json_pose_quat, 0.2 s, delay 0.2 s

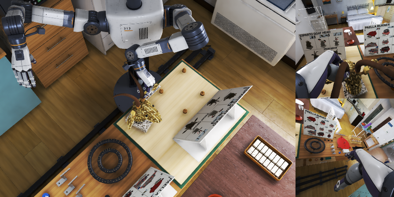R 416 -466 520, 0 0 -100, 100 0 0, 96, tips 15 -12 123, 21 106 124, 4 106 125, -13 107 122, -28 104 102. L 446 0 265, 41 -27 -87, -58 -81 -2, 4, tips 15 -33 124, 16 -58 125, 6 -45 63, -10 -42 56, -22 -42 51. Base. Camera 1119 -25 1636, -43 3 -90, 10 99 -1
{"right": {"position": [0.416, -0.466, 0.520], "rotation": [0.000, 0.707, 0.707, 0.000], "gripper": 0.096, "thumb": [0.015, -0.012, 0.123], "index": [0.021, 0.106, 0.124], "middle": [0.004, 0.106, 0.125], "ring": [-0.013, 0.107, 0.122], "little": [-0.028, 0.104, 0.102]}, "left": {"position": [0.446, 0.000, 0.265], "rotation": [0.067, 0.920, -0.299, 0.245], "gripper": 0.004, "thumb": [0.015, -0.033, 0.124], "index": [0.016, -0.058, 0.125], "middle": [0.006, -0.045, 0.063], "ring": [-0.010, -0.042, 0.056], "little": [-0.022, -0.042, 0.051]}, "base": [0.000, 0.000, 0.000]}

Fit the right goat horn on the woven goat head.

{"left": {"position": [0.446, 0.000, 0.255], "rotation": [0.069, 0.917, -0.306, 0.245], "gripper": 0.000, "thumb": [0.018, -0.056, 0.114], "index": [0.021, -0.035, 0.115], "little": [-0.021, -0.042, 0.051]}, "base": [0.000, 0.000, 0.001]}
